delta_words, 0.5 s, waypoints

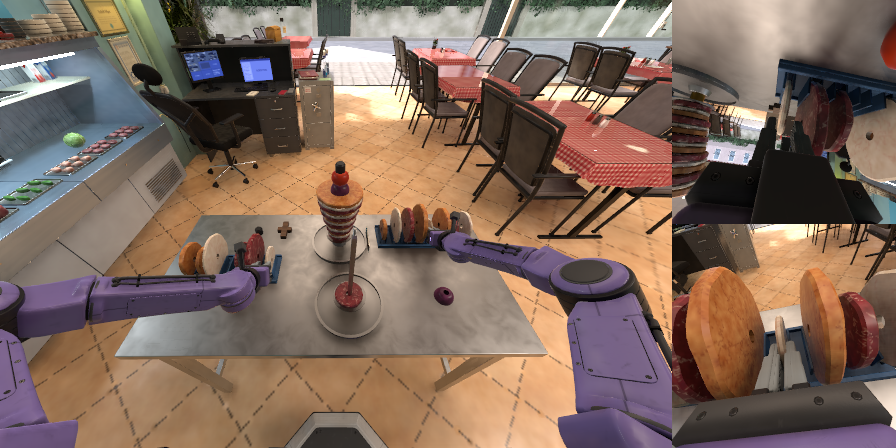R 379 648 613, -1 53 85, 100 0 1, 9. L -235 607 418, -1 64 77, -100 0 -1, 23. Base. Head 0 45. Camera 719, 0 70 71, 100 0 0

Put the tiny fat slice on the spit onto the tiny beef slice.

R left 11 up 134 near 80 tipaway 11 ccw 11 tipright 8 close 3 L right 0 B500500500
